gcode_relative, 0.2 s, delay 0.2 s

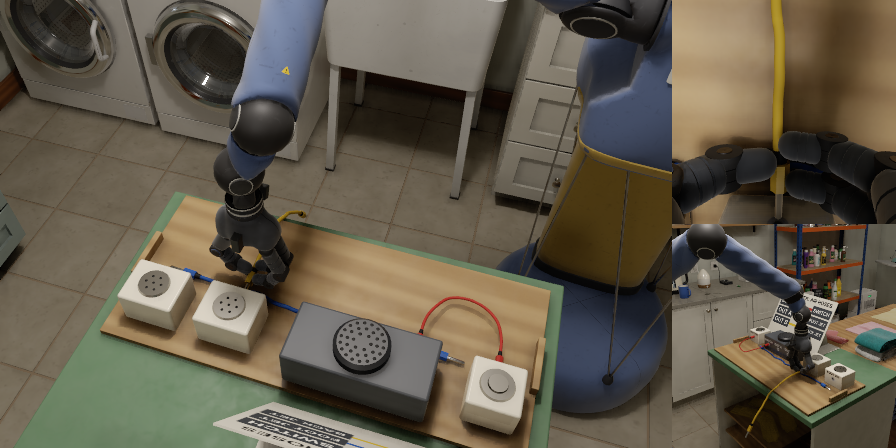R 685 -686 894, 1 0 -100, -3 100 0, 3, tips 0 -17 160, 15 5 161, -15 12 161. Base. Camera 1268 -310 1858, -60 -23 -77, -36 93 1

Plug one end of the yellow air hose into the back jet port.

G91 G1 X0.0 Y0.0 Z0.0 A0.0 B0.0 C0.0 S0.0
M100 (thumb) 0.0 1.0 -0.9
M100 (index) 0.0 -0.9 0.1
M100 (middle) 0.0 -0.9 -0.5
